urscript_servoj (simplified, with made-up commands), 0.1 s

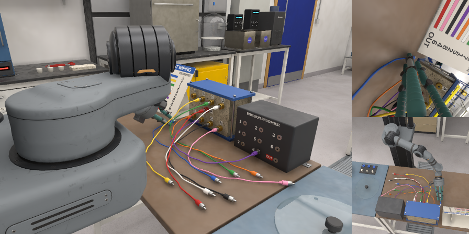R joints -17 -55 89 52 -95 48 -37, 576 538 25, 75 18 -64, 11 92 38, 28. Torso joints 926. Base. Camera -1 -369 473, 53 76 -37, 82 -57 0
servoj([-0.2962, -0.9550, 1.5515, 0.9081, -1.6528, 0.8349, -0.6500])
rq_move(199)
set_torso([0.926])
set_base([0.000, 0.000, 0.0000])

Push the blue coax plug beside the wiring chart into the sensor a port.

servoj([-0.2819, -0.9714, 1.5098, 0.9399, -1.6420, 0.8380, -0.6643])
